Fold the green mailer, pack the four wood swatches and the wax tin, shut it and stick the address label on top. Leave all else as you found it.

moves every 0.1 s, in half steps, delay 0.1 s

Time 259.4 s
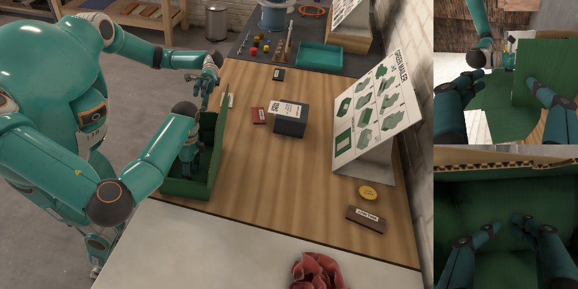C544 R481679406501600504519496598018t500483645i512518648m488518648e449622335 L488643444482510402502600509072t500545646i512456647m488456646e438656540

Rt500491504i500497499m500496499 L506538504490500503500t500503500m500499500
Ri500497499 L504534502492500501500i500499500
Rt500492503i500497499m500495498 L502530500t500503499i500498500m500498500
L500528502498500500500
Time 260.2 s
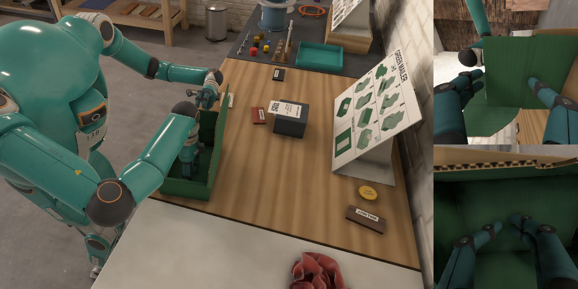C544 R481680405501600503519497598011t500486645i512514647m488514647e449622335 L489657446483501402501600501079t500549645i512453647m488453647e432664535

L498530494512500499500t500503500i500497500
L498522496510500499500
L500514498t500498501m500506501
Lt500493501i500505501m500506501
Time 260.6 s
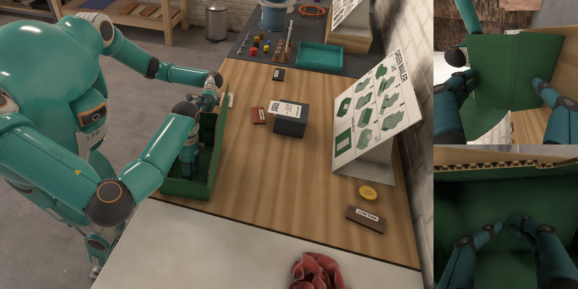C544 R481680405501600503519497598011t500486645i512514647m488514646e449622336 L489662445483508402502600508095t500554645i512441646m488441646e432664535

Lt500488500i500510501m500510501
Lt500480499i500517501m500517501
Ri500500499 L500508496504500500500t500470496i500527501m500527501
L500510494508500499500t500467494i500531500m500532500
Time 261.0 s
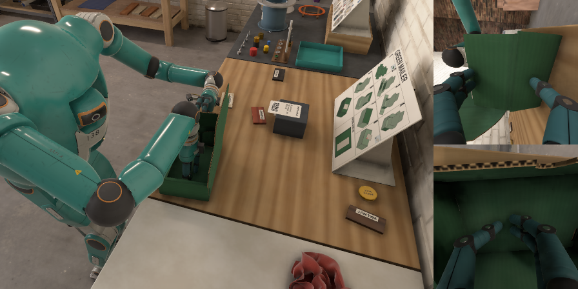C544 R481680405501600503519497598011t500486645i512514647m488514646e449622336 L489663445483509402502600509092t500549645i512440646m488440646e432663536

L499514490514500499500t500474495
Rt500491503 L497520488520500499500t500487497m500530500
L497522488524500498500t500502502i500525501m500525501
L499522488528500496500t500511504i500519501m500519501e521470519
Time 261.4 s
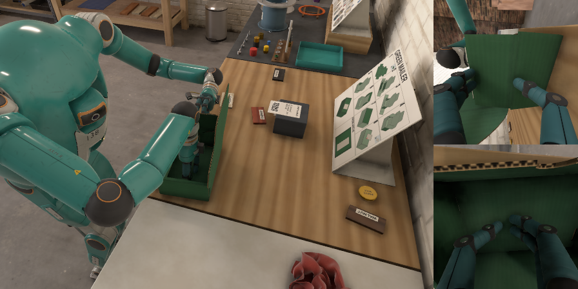C544 R481680405501600503519497598011t500486645i512514646m488514646e449622336 L489662444483517403503599516063t500521641i512441646m488441646e434661537

Rt500491504i500500501 L499524488528500496500t500518505i500514501m500514501e525468518
L499526484528502498500t500520505i500513501m500513501
L499526482528500498500t500519503i500513501m500514501
L499522482530500496500t500516502m500515502
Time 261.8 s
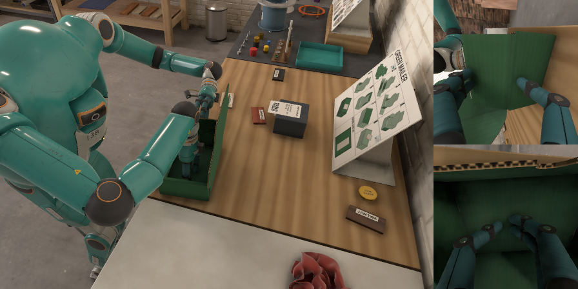C544 R481680405501600503519497598012t500486645i512514647m488514646e449622336 L488663442484534407507594534077t500531644i512437645m488437645e439654541

L501522484530500496500t500514501i500514502m500514502
L501518484528500498500t500503500i500502501m500502501
L499512486526500496500t500496500i500501501m500501501
L499510488526500496500t500483498i500507501m500507501
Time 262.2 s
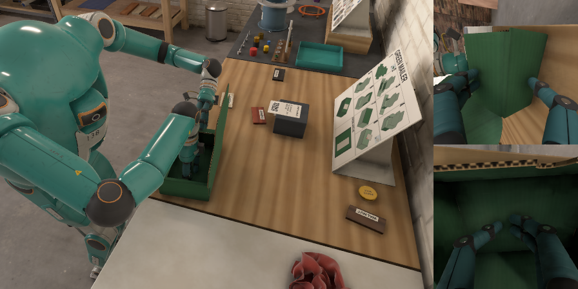C544 R481680405501600503519497598011t500486645i512514647m488514646e449622335 L488667439485553417510585553085t500548646i512446647m488446647e446648541

L499510490526500496500t500481498i500508501m500508501
L501510490526500496500t500490499i500503500m500503500
Rt500492504 L501506492516500497500t500496500i500499500m500499500
Lt500499500m500499500
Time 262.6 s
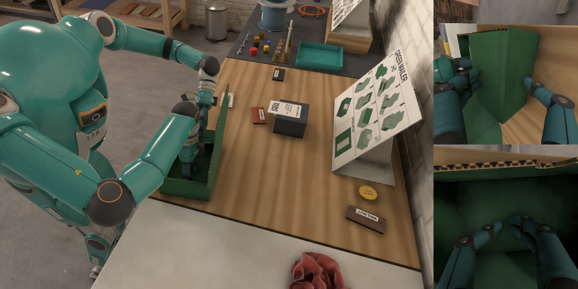C544 R481680405501600503519497598012t500485645i512514647m488514646e449622335 L488669438487569429512572568072t500537645i512448647m488448647e453643539

hold
Lt500494500i500503500m500503500
L500502496502500500500i500504500
L500506494512500499500
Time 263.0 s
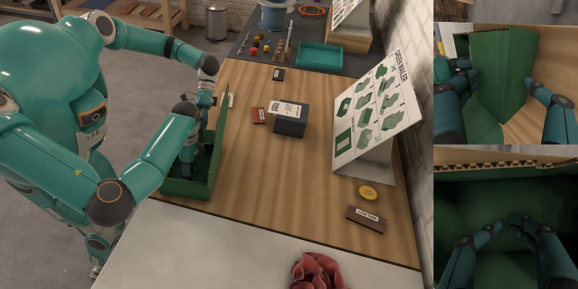C544 R481680405501600503519497598011t500486645i512514647m488514646e449622335 L488669437488571431513571570074t500538645i512447647m488447647e454642539

L499510490520500497500
L499512490524500498500
L501514490526500498500
L501516492526500496500t500498500
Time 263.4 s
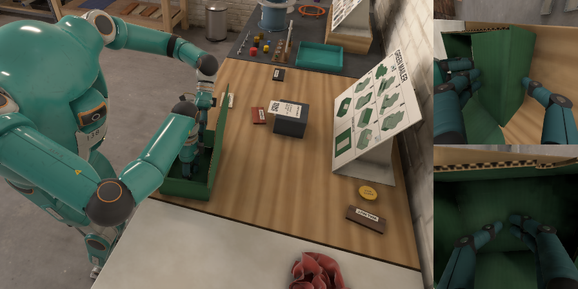C544 R481680405501600503519497598011t500486645i512514647m488514646e449622335 L487671437490580440514561578068t500535645i512450647m488449647e458639536

L500514496526502496500i500501500
L500514498524502496500t500495500i500504500m500505500
L500514500524500496500
L500512502524500498500t500494499m500504500
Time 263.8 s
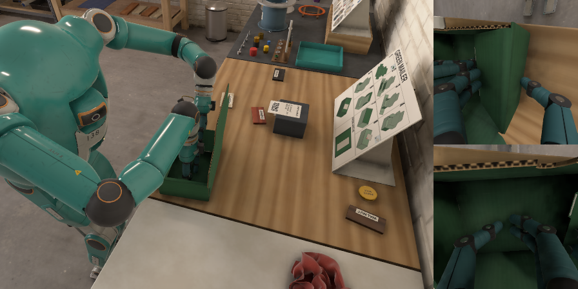C544 R481680405501600503519497598011t500486645i512514647m488514646e449622335 L487674437493590456516544588066t500533645i512450647m488450647e464636530

L502508502524500498500t500494499i500504500m500504500
L502508504522500497500t500495499i500504500m500504500
L502510504522500495500t500496500i500505500m500504500
Rt500491503 L504510504526500496500t500497500m500504500
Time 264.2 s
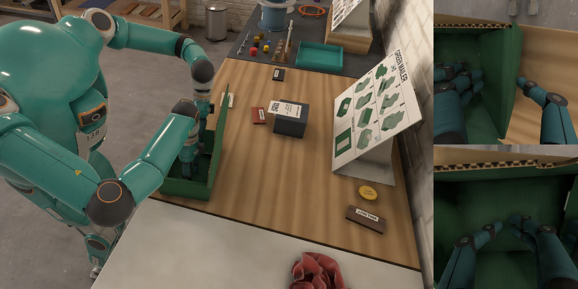C544 R481680405501600503519497598011t500486645i512514647m488514646e449622335 L487675438495596472517528594055t500526644i512454647m488454647e469634524

L504508502528500496500t500497500i500505500m500505500
L504506504522500497500t500497500m500505500
L504506506512500499500t500497500i500505500m500505500
L504504506502500500500t500497500m500505500
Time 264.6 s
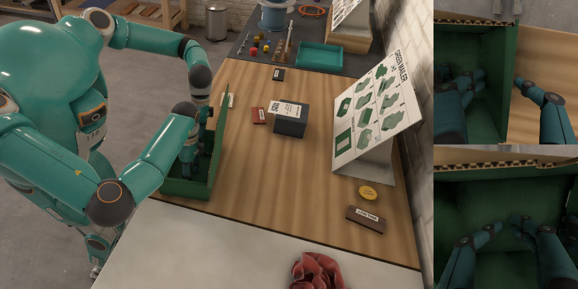C544 R481680405501600503519497598011t500486645i512514647m488514646e449622336 L488677439498599490518511598048t500522644i512458647m488457647e474631517

Rt500491504 L504502506t500497500i500505500
L504500506496500500500t500497500m500505500
L502500504496500502500i500505500
L502500502496500502500t500498499i500505499m500505499
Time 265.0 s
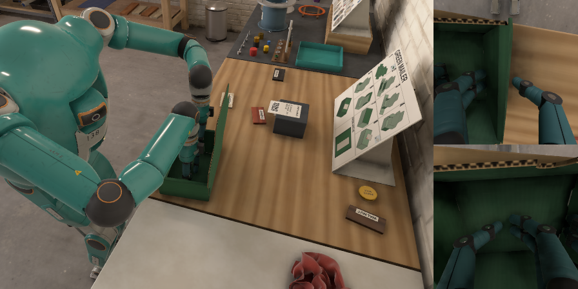C544 R481680405501600503519497598011t500486645i512514647m488514646e449622335 L488677440498599490518510598042t500519644i512460647m488460647e473631518

Lt500498499i500505499m500505499
Ri500501500 L502502500500500500500i500505499m500505499
Lt500498500
Lt500498500i500504500m500505500
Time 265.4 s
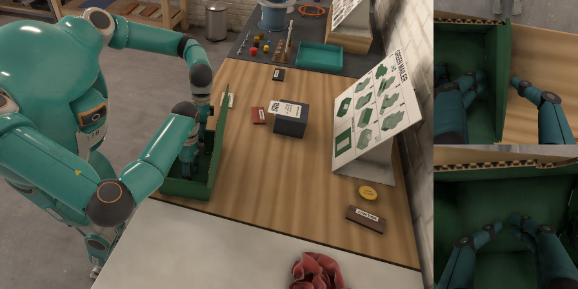C544 R481680405501600503519497598011t500486645i512514647m488514646e449622335 L488677440498599488518512598037t500517643i512462646m488462646e473631519

Lt500497500i500505500m500505500
Lt500496500i500506500m500506500
Lt500496499i500507499m500507499
Lt500495499i500508499m500508499
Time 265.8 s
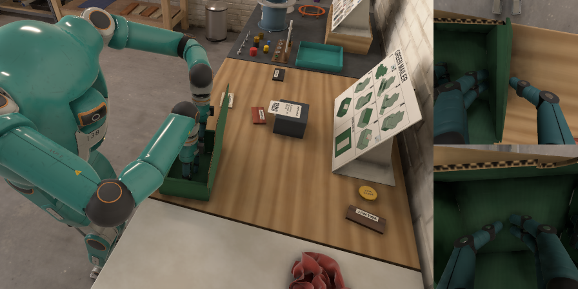C544 R481680405501600503519497598011t500486645i512514647m488514646e449622335 L488677440498599488518512598032t500514643i512465646m488464646e473631519

Lt500494498i500508499m500508499
Lt500493498i500507499m500508499
Lt500492497i500507499m500508499
Lt500491497i500507499m500507499
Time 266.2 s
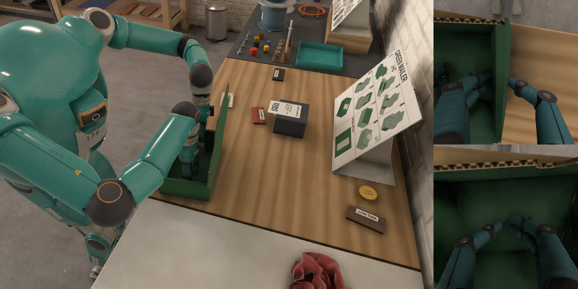C544 R481680405501600503519497598011t500486645i512514647m488514646e449622335 L488677441498599488518512598024t500511643i512470646m488470646e473631519

Lt500493497i500505499m500505499
L500502494t500498499i500501500m500501500
L499502488t500501500i500499500m500499500
L499504486504500500500t500502500i500498500m500498500
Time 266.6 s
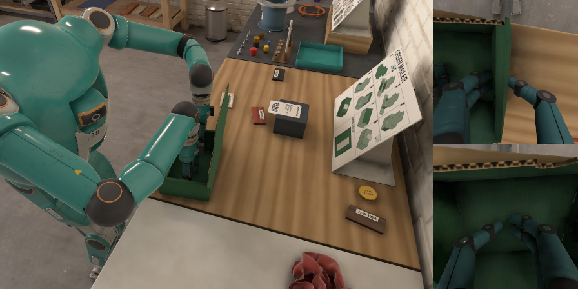C544 R481680405501600503519497598012t500486645i512514647m488514646e449622335 L488677440498599488517512598023t500511644i512471646m488471646e473632519

Rt500491504 L499506486506500498500t500501499i500496500m500496500
L499508488506500498500t500501499i500495500m500496500
L501508492506500500500m500496500
Li500497500m500497500
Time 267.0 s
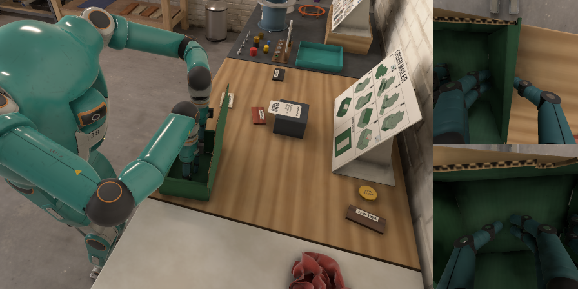C544 R481680405501600503519497598012t500486645i512514647m488514646e449622336 L488677439499600492518508598034t500518644i512466646m488466646e474631516

hold
Lt500496498i500499500
Lt500495498
L500504498t500497499i500503500m500503500
Lt500488496i500512499m500512499
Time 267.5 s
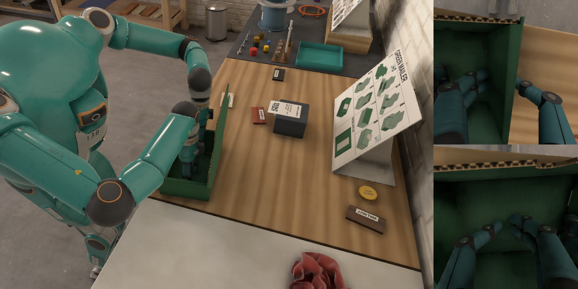C544 R481680405501600503519497598012t500486645i512514647m488514646e449622336 L488678438499600494517506598037t500518644i512464646m488464646e475631515

L500504500t500478490i500521496m500521496
Lt500474488i500522495m500522495
Lt500474487i500517495m500518495
L500500494t500474487i500514496m500515496
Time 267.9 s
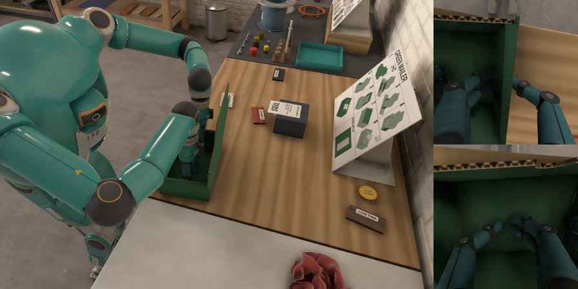C544 R481680405501600503519497598012t500485645i512514647m488514646e449622336 L488678439499600494517506598021t500514643i512476645m488476645e474632515

L500500496496500500500
L500498498i500514496
L500498498496502502500
L500496496496502502500t500478488
